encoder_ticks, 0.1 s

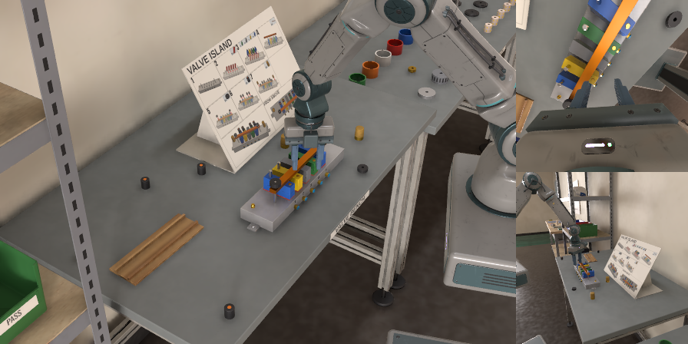R joints -11 38 -27 116 32 32 34, 503 -83 108, 1 0 -100, -95 -30 -1, 46. Torso joints 602. Base. Camera 296 1271 1148, 18 -77 -62, -97 -23 0
1922,2484,1741,3373,2414,2415,2435,46,602,0,0,2048

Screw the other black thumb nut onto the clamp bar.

2057,2461,1832,3422,2337,2353,2138,46,602,0,0,2048
